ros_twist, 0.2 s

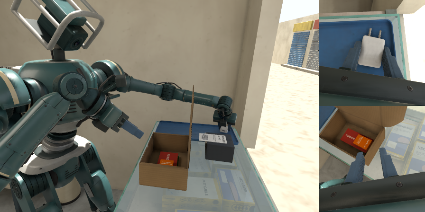R 403 -54 229, 37 65 -67, 87 -50 0, 30. L 526 608 26, -3 57 -82, 100 6 0, 39. Base. Camera 710 -472 466, -46 83 -30, 87 49 3

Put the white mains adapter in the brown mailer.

right_twist: {linear: {x: 0.000, y: 0.000, z: 0.000}, angular: {x: 0.00, y: 0.00, z: 0.00}}
right_gripper: {position: 0.030}
left_twist: {linear: {x: -0.005, y: -0.001, z: 0.109}, angular: {x: 0.00, y: 0.00, z: 0.00}}
left_gripper: {position: 0.028}
cmd_vel: {linear: {x: 0.000, y: 0.000}, angular: {z: 0.00}}
